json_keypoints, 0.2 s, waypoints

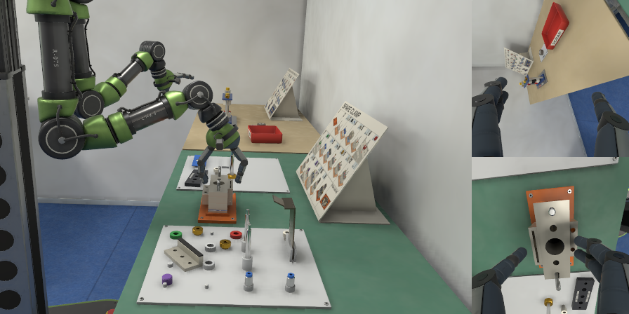R 467 -213 892, 0 0 -100, -97 26 0, 73, tips 0 -46 145, 12 45 147, -12 45 147. L 468 491 1025, 71 50 -50, -41 -28 -87, 126, tips 0 75 145, 12 -74 147, -12 -74 147. Base. Camera 188 -1301 1282, 27 92 -28, 96 -27 4
{"right": {"points": [466.6, -213.0, 1012.4, 511.6, -225.3, 892.4, 421.6, -201.0, 892.4], "thumb": [0.0, -45.6, 145.0], "index": [11.5, 44.6, 146.5], "middle": [-11.5, 45.0, 147.0]}, "left": {"points": [382.6, 430.9, 1085.0, 438.2, 469.9, 962.0, 497.7, 511.2, 1088.9], "thumb": [0.0, 75.2, 145.4], "index": [11.5, -74.1, 146.5], "middle": [-11.5, -74.1, 146.5]}, "base": [0.0, 0.0, 0.000]}

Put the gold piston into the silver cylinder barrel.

{"right": {"points": [467.1, -213.4, 1023.9, 512.1, -225.9, 903.9, 422.1, -201.5, 903.8], "index": [11.5, 45.1, 146.5], "middle": [-11.5, 45.2, 147.0]}, "left": {"points": [382.4, 430.9, 1085.1, 438.0, 469.9, 962.1, 497.5, 511.3, 1089.0]}}
